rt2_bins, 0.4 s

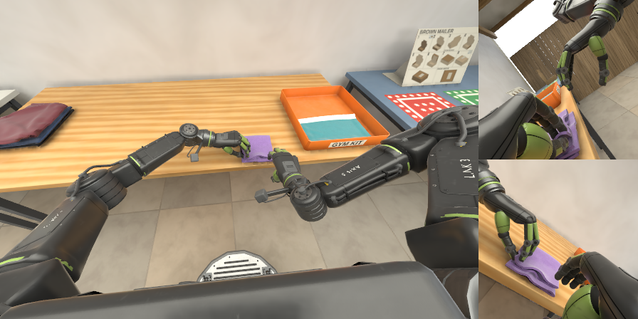R 412 -153 61, 47 5 -88, 88 -2 47, 58, tips 15 11 124, 21 83 125, 4 83 125, -12 84 122, -27 82 111. L 500 -64 35, -7 -58 -81, 2 81 -58, 2, tips 15 -39 124, 21 -57 126, 4 -56 125, -13 -56 122, -28 -57 109. Base. Head -5 52. Camera 98 -7 526, 61 -5 -79, -9 -100 0

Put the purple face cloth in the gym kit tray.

0 128 128 128 128 128 128 103 128 128 128 128 128 128 128 128 128 128 128 128 128 128 128 128 127 129 128 128 128 208 128 131 128 128 124 128 128 124 128 128 124 128 127 122 128 128 128 128 128 128
